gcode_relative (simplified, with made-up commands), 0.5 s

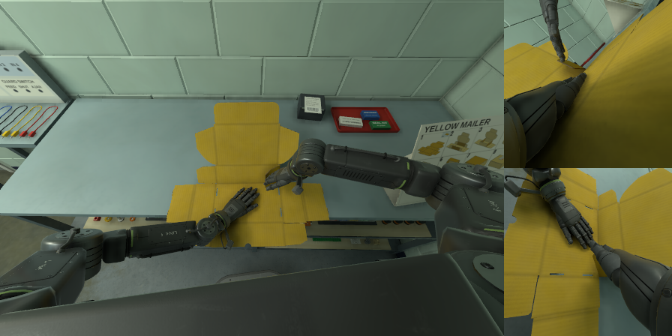R 387 -162 887, -25 -29 -93, 61 70 -38, 24, tips 47 87 62, 22 120 81, 4 128 86, -15 122 82, -33 103 72. L 393 -15 754, 30 -33 -90, -59 67 -44, 25, tips 47 -87 62, 22 -121 81, 4 -129 85, -15 -122 82, -34 -103 71. Base. Head -7 56. Camera 120 -9 1459, 55 -7 -83, -12 -99 0

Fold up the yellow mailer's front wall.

T1 G91 G1 X3.9 Y7.6 Z12.6 A6.8 B-3.9 C10.7 S24.2
T2 G91 G1 X-21.4 Y12.7 Z48.7 A0.8 B1.0 C0.1 S17.2
T2 M100 (thumb) -0.3 -1.2 -1.1
T2 M100 (index) -0.1 -3.8 -3.4
T2 M100 (middle) -0.3 -5.0 -4.4
T2 M100 (ring) -0.1 -5.4 -5.2
